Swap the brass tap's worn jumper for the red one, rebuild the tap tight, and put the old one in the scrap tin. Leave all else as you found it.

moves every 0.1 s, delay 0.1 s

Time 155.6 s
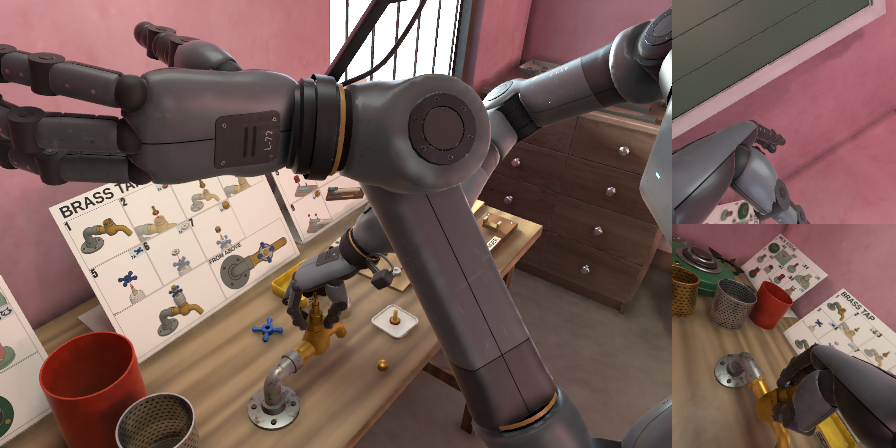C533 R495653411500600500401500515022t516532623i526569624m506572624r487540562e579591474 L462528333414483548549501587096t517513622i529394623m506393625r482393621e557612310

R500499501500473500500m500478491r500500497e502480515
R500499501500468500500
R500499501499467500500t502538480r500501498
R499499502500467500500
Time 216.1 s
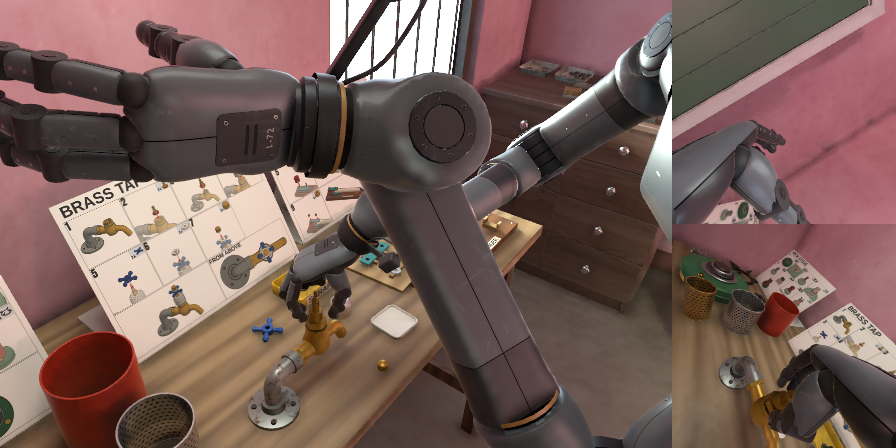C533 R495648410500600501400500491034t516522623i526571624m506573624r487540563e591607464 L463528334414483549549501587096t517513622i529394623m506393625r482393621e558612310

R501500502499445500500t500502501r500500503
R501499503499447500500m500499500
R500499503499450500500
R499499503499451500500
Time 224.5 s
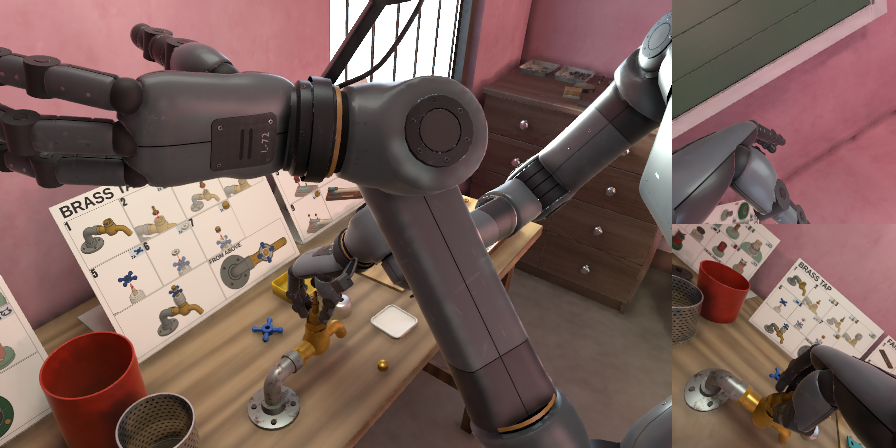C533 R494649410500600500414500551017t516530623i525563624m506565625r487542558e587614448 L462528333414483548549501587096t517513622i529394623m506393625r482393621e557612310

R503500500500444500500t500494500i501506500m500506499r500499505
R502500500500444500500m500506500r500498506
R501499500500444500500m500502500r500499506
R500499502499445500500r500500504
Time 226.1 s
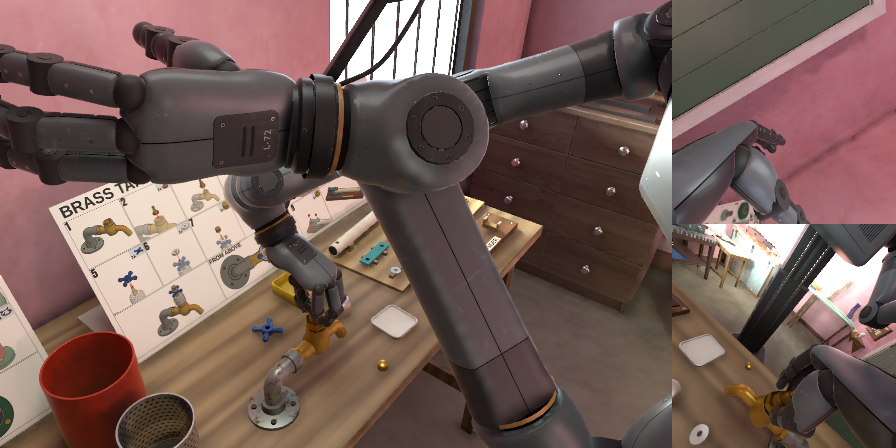C533 R494649412500600499590500457019t517529623i525566624m506563625r487540566e550577446 L462528333414483548549501587096t517513622i529394623m506393625r482393621e558611310

Rt500503500i500497500m500498500
Ri500497501m500501500
Rt500498501i500497501
R501500500500512500500t500498500i500496500
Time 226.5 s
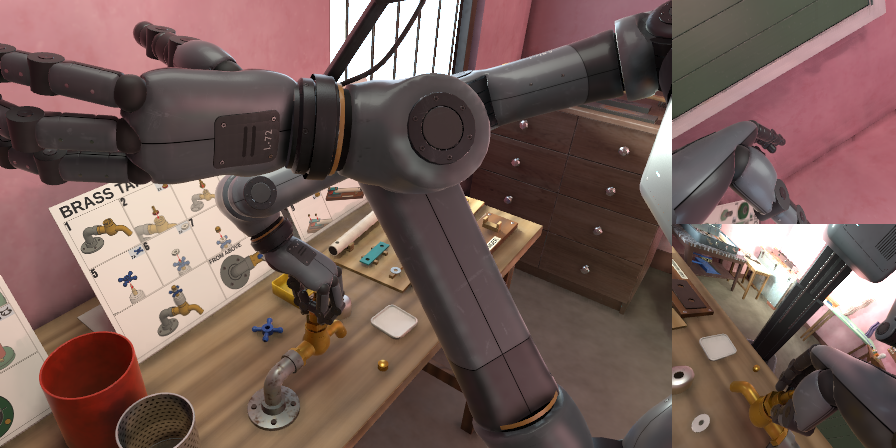C533 R494649412500600500592500462017t516529624i525563625m506563625r487540566e549577444 L462528334414483548549501587096t517513622i529394623m506393625r482393621e558611310

R501500499500534500500i499494500e514505531
R502500500500550500500t501506499i500497499m500497499
R502499501499555500500t501514497i500494498m500494498r500500498
R501499500499555500500t502522494i499491496m500490496r500500497
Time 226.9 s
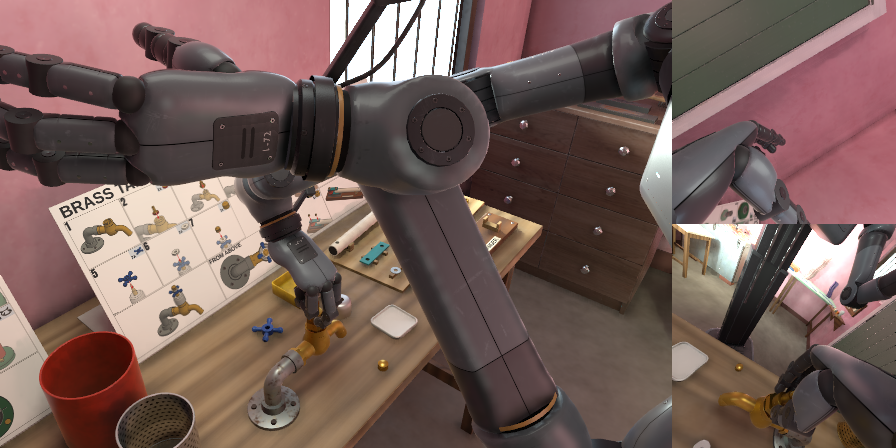C533 R495649412500600501560501420015t517529623i525559625m506563625r487540566e555579455 L462528333414483549549501587096t517513622i529394623m506393625r482393621e557612310

R500499498499556500500t503523492i499489495m500488494e540508542
R500499498499555500500i499488496m500486494r500500497
R500499499499553501500i499489496r500500497
R500499498499551501500e537514518
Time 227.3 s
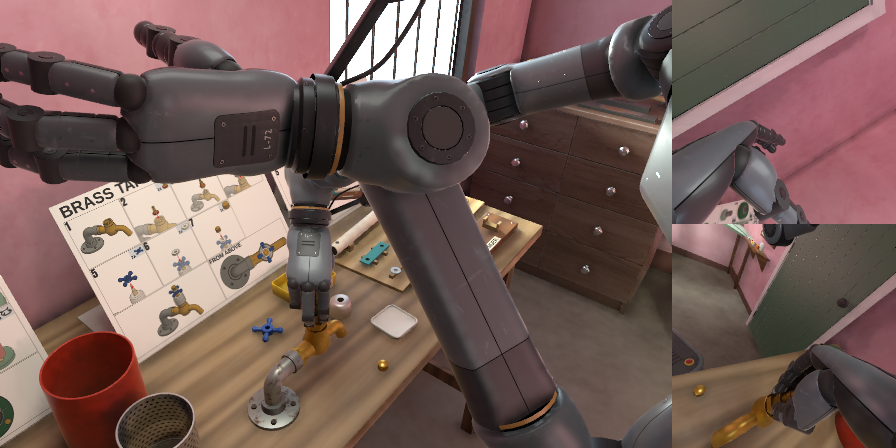C533 R495649411500600501474501403011t517533623i525558624m506563625r487540562e575583476 L462528333414483549549501587096t517513622i529394623m506393625r482393621e557612310

R500499498499549500500r500500497e535524507
R500499498499549500500
R500499498500551501500
R499499498500553501500r500501498
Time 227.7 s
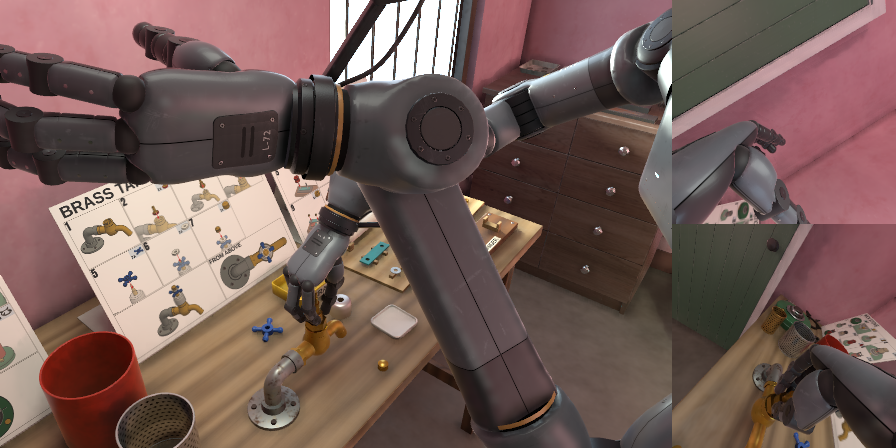C533 R495649411501600500421501438011t517533623i525558624m506563625r487540559e585591478 L462528333414483549549501587096t517513622i529394623m506393625r482393621e557612310

R499499498500555501500
R499499499500556500500
R499499499501556500500r500501499
R499499500501556500500t502516495i499493497m500489495
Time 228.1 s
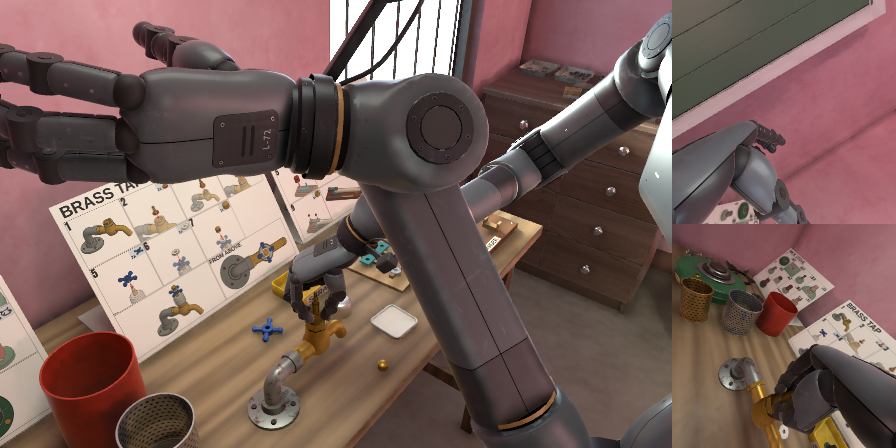C533 R494649410500600499403500525011t517533623i524558624m506563625r487541557e591611459 L462528333414483548549501587096t517513622i529394623m506393625r482393621e557612310

R499499500501556499500t500505499i500498500m500496499
R499499500501549499500t500499500i500501500m500501500r500499501e479506452
R501499500501511500500t500499500i500501500m500501500
R502500499501469500500t500499500i500502500m500501500
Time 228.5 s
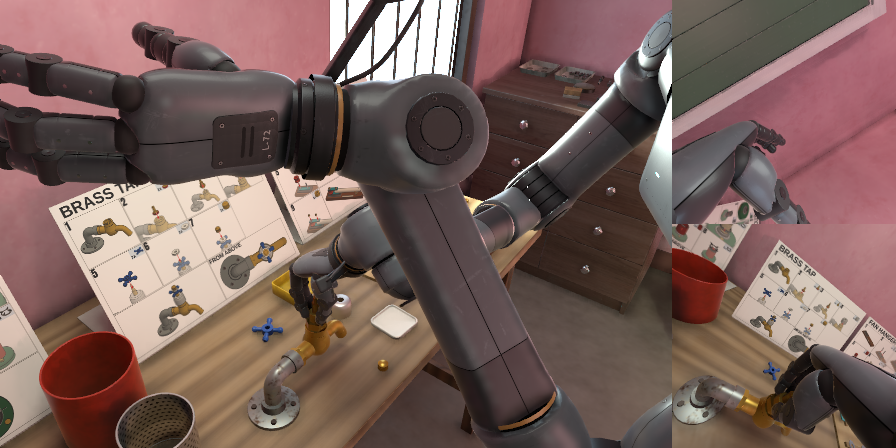C533 R493649410499600500431500572014t516531623i525559624m506565626r487541558e586614443 L462528333414483548549501587096t517513622i529394623m506393625r482393621e558611310

R504500500501449500500t500498500i500503500m500501500e518489549
R504500501501445500500t500494500i501508500m500505499r500500501e515482553
R503500501500444500500t500492500i501509500m500507499r500499504e510475550
R502500500500444500500t500494500i501509500m500504499r500499506
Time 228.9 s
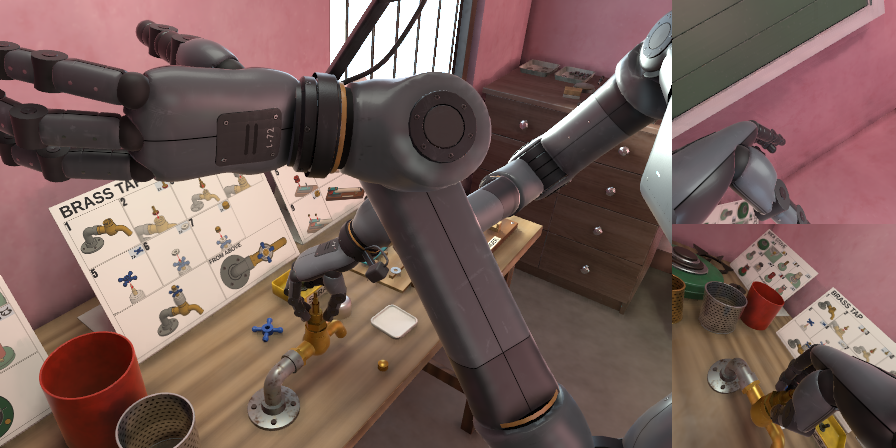C533 R495649411500600501400500502025t517526623i525567624m506570625r487540559e591607464 L463528334414483549549501587096t517513622i529394623m506393625r482393621e557612310

R501499500500444500500i500504500m500501500r500499506
R501499501499444500500i500501500m500499500r500500504
R500499503499448500500r500501503
R499500504499451500500
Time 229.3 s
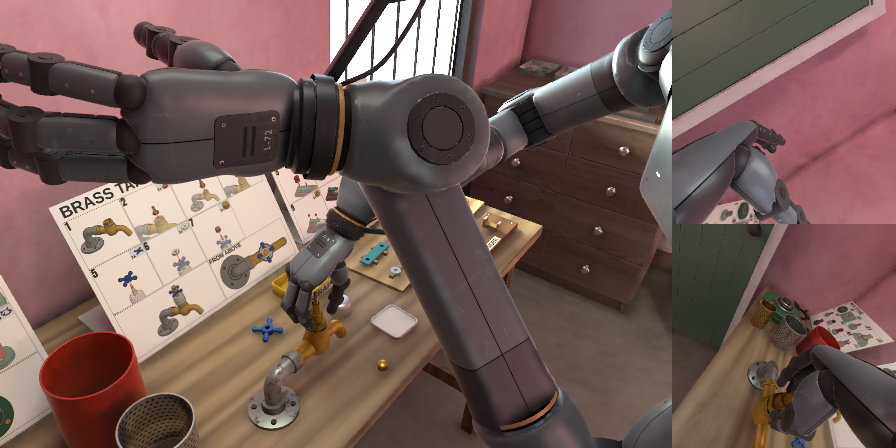C533 R496649411500600501430501429031t516523623i526571624m506571625r487540566e585590478 L462528334414483549549501587096t517513622i529394623m506393625r482393621e558611310

R498499503500451500500e468477497
R498498501500450500500
R499498499499448499500
R499498500500445499500
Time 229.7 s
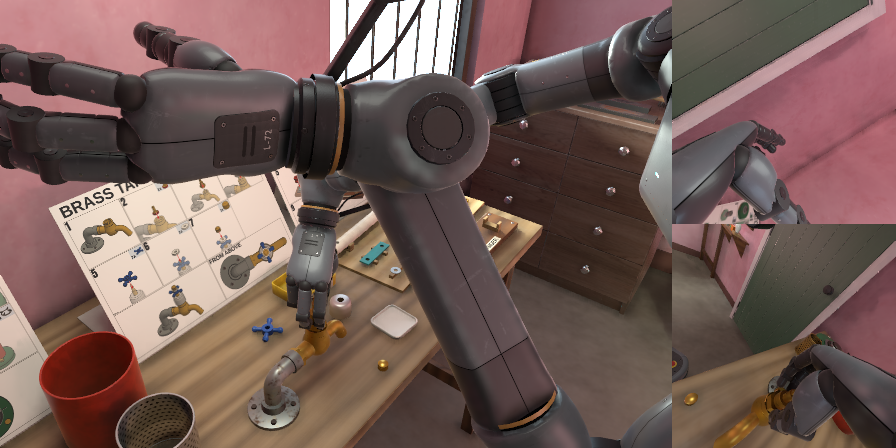C533 R495649412499600501495501400031t516523623i526570624m506571625r487541567e571583473 L462528333414483548549501587096t517513622i529394623m506393625r482393621e557612310

R498499500500444499500t500504500i500496500m500495500
R498499500500443499500
R499499499500443500500t500504500i500496500m500495500
R499499499501443500500t500504500i500496500m500495500
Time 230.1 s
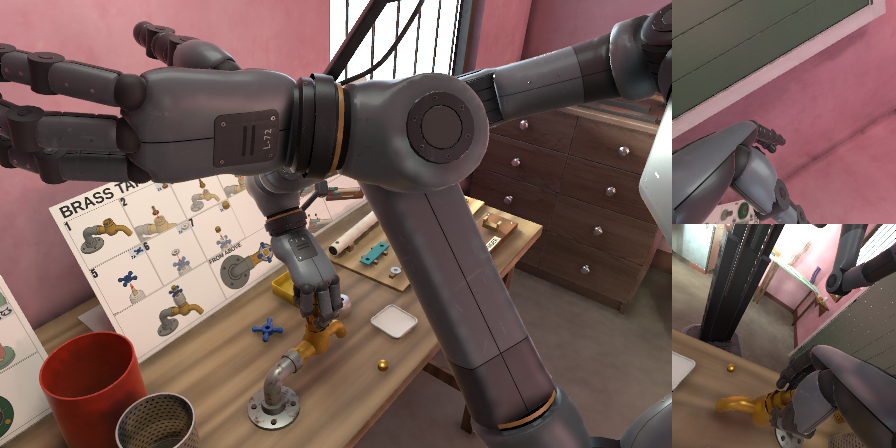C533 R495649412499600500563500422024t517526623i525567624m506566625r487541567e558581460 L462528334414483548549501587096t517513622i529394623m506393625r482393621e557612310

R500499499501456499500i500496500m500495500
R500498499501478499500t500503500i500496500m500498500
Rt500504500i500496500m500501500
Rt500499500i500495500
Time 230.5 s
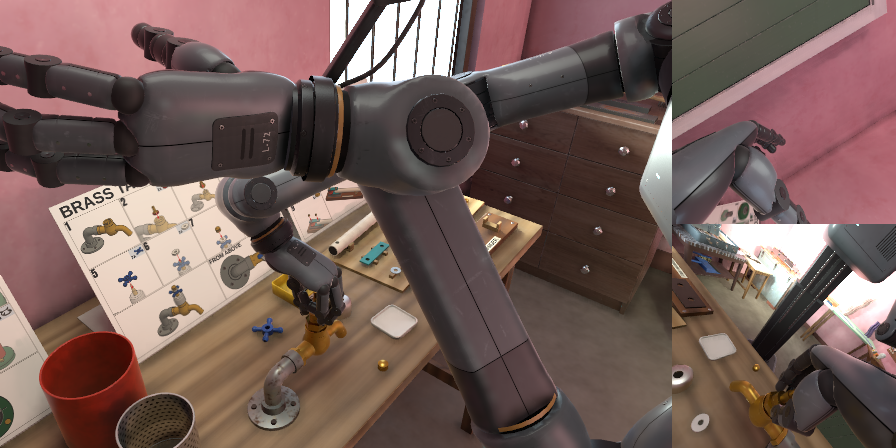C533 R494649412500600500593500462017t517529624i525563625m506563625r487541567e549577444 L462528333414483548549501587096t517513622i529394623m506393625r482393621e557612310

Rt501503499i500499499m500497499
R501500499500512500500t502512496i500495498m500492497r500500498e503499510
R501500499500534500500t502517495i499493497m500490496r500500497
R501500500500550500500m500493497
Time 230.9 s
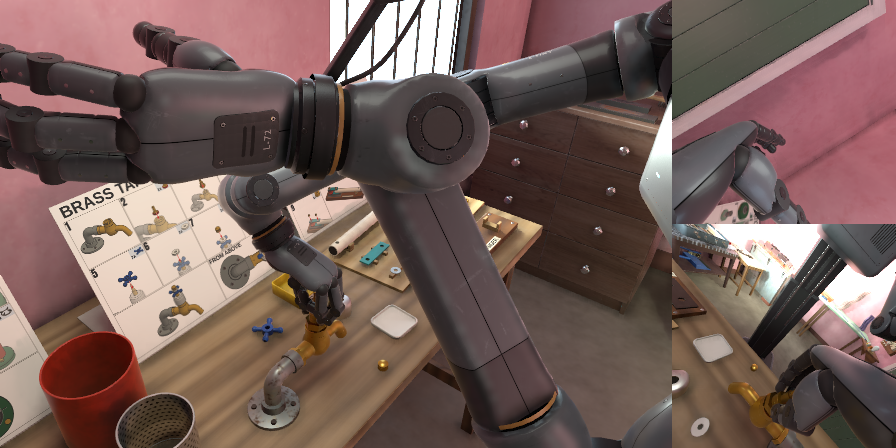C533 R494649412500600500582501442014t517531623i525561624m506561624r487541565e552578450 L462528333414483548549501587096t517513622i529394623m506393625r482393621e558611310

R502499500499555500500r500500497
R502499500499556500500t502517495i499492498m500492497r500500497e538511547
R502499499499556500500t502519493i499491497m500491496
R502500499500555500500t503521493i499490497m500489496r500500497
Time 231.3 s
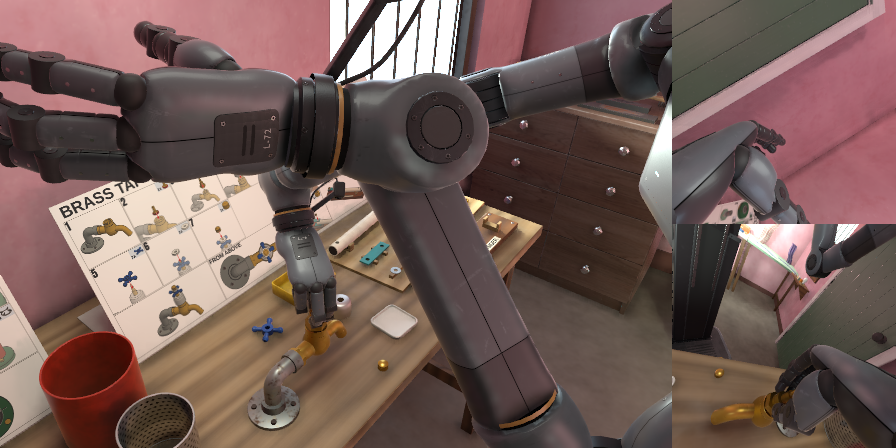C533 R495649412500600501523501403013t516532623i525561624m506562624r487541562e563582465 L462528334414483549549501587096t517513622i529394623m506393625r482393621e558611310

R502500499499554500500m500489495
R502500498499552500500r500501497e538515518
R501500498499549500500e535524506
R501500497499549501500
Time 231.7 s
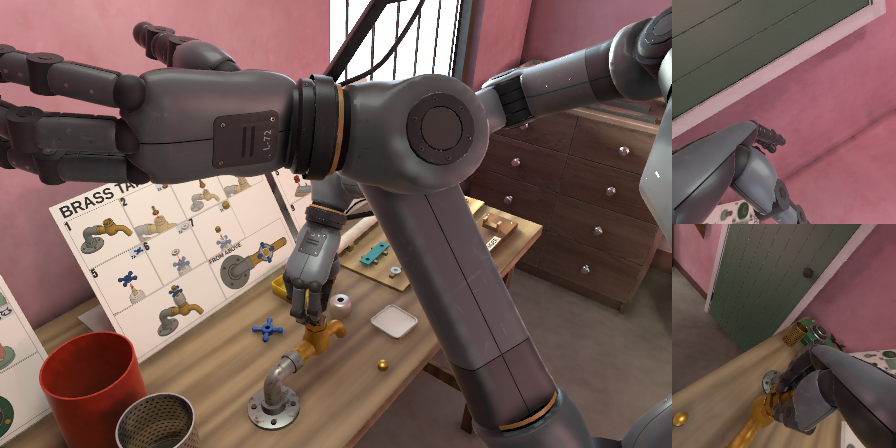C533 R495649411501600501447501415012t515532623i525560624m506562624r487541559e579586478 L462528334414483549549501587096t517513622i529394623m506393625r482393621e558612310

R501500497500551501500t505520493m500488495r500501498
R500500497500554500500
R499500497501555500500
R499500498501556500500
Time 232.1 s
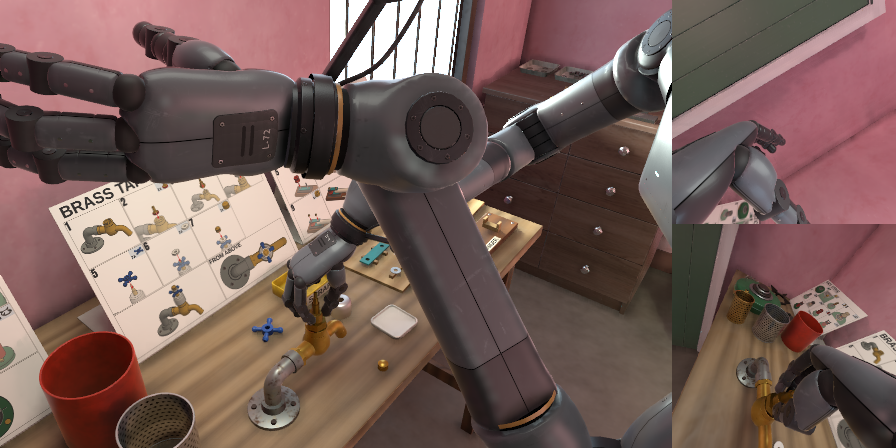C533 R495649411501600499401501486012t516532623i525560624m506562625r486542556e591604468 L462528334414483549549501587096t517513622i529394623m506393625r482393621e558611310

R499500498501556500500
R499500499501555500500t503514496i499493498m500491497
R498500499501556500500t501504499i500498499m500498499e479513447
R499500499501551499500t500499500i500501500m500501500
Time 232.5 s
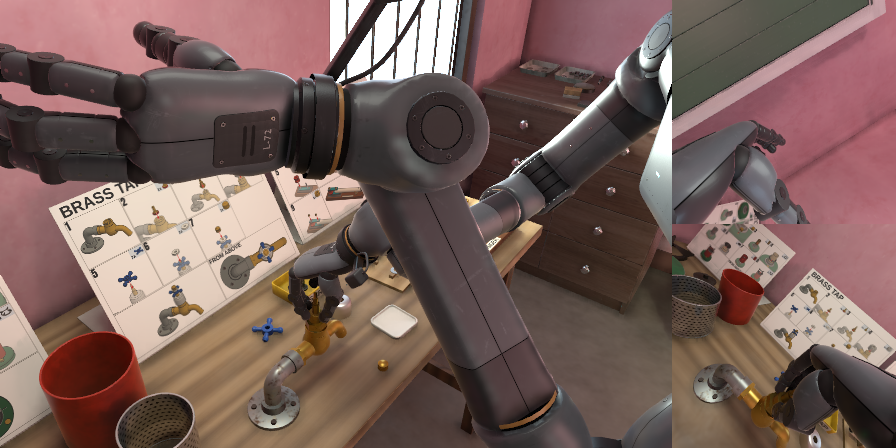C533 R494649411499600499423500564013t516532623i525560624m506562625r486542556e588614446 L462528334414483548549501587096t517513622i529394623m506393625r482393621e558611310

R500500499501531499500t500499500i500502500m500502500
Rt500498500i500502500m500502500
Rt500498500i500503500m500502500
Rt500494500i501508500m500505500r500499502
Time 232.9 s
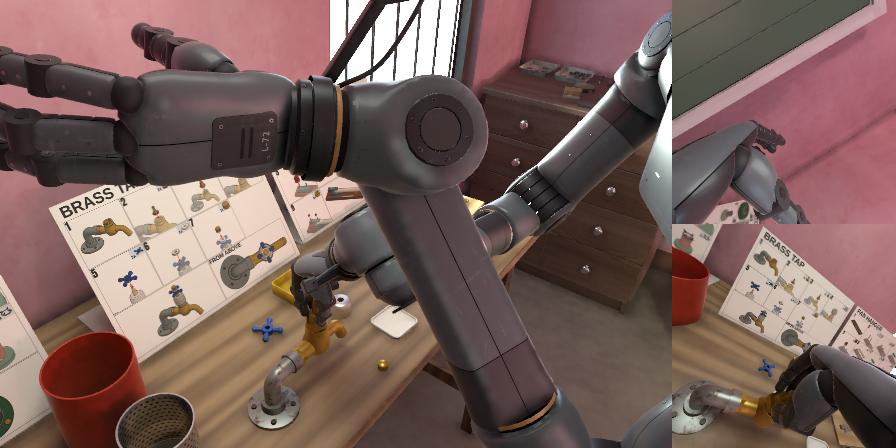C533 R494649410500600499443500582017t516530623i525562624m506566625r486542556e584615438 L462528333414483548549501587096t517513622i529394623m506393625r482393621e558611310

Rt501489500i501515500m500512499r500499505
Rt501486500i501516500m500513499r500498506
Rt501489500i501510500m500509500r500498506
Rr500499505
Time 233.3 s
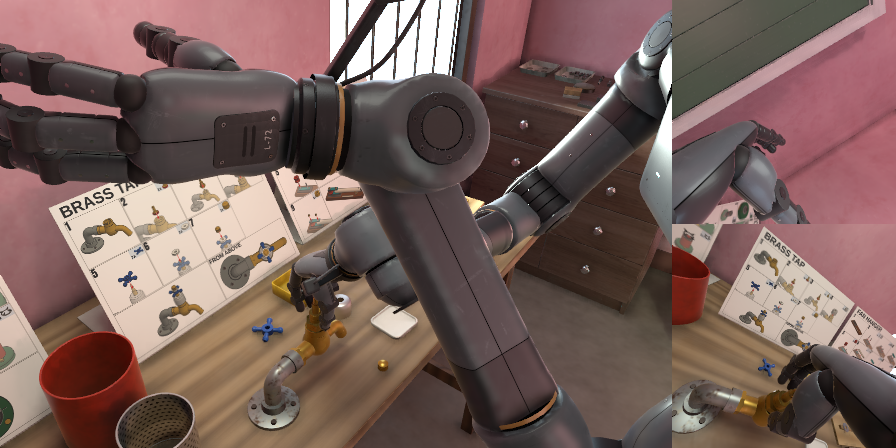C533 R494649410500600500443500582043t517518623i526578624m506578624r487541562e584615438 L462528333414483548549501587096t517513622i529394623m506393625r482393621e558611310

Rr500500504
R500500500500490500500
R501501500501470500500
R502502500501454500500e519494546
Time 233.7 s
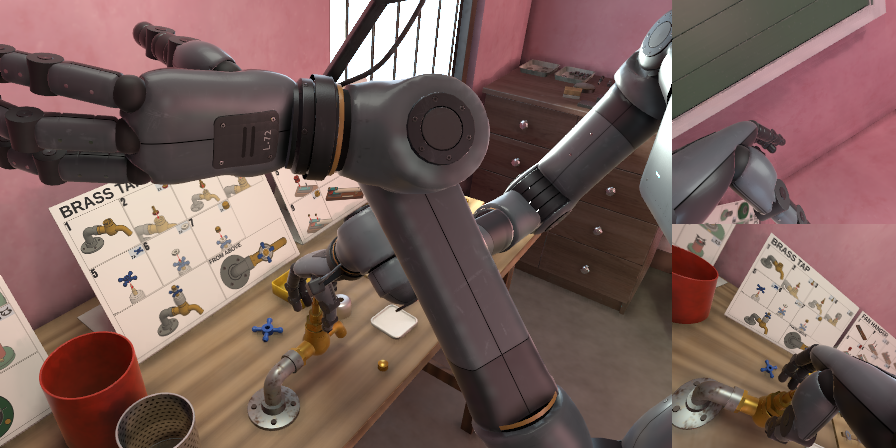C533 R494649410500600500433500575049t517514623i527579624m506580625r487540566e585615440 L462528333414483548549501587096t517513622i529394623m506393625r482393621e558611310

R503502501500449500500
R503502501499447500500
R502502501499447500500e510475548
R501501501499448500500
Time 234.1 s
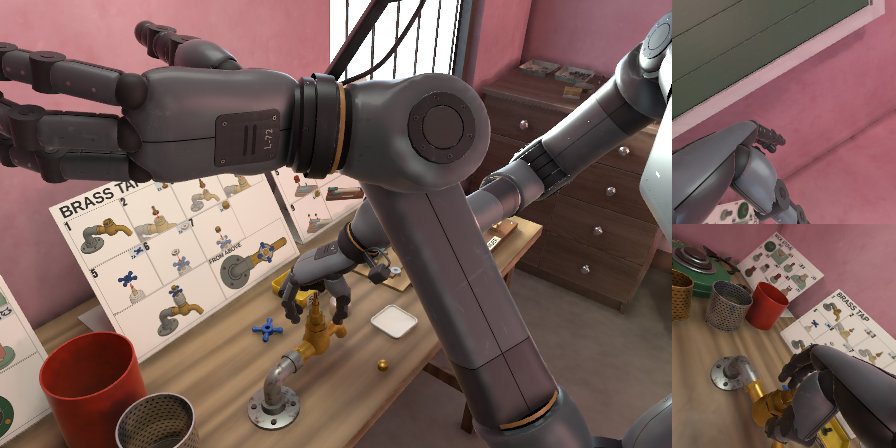C533 R495651410501600501400501508049t517514623i527580624m506580625r487540566e591610459 L462528334414483549549501587096t517513622i529394623m506393625r482393621e558612310

R501501501499448500500
R501502501499448500500
R500501502499451500500
R499501503499452500500
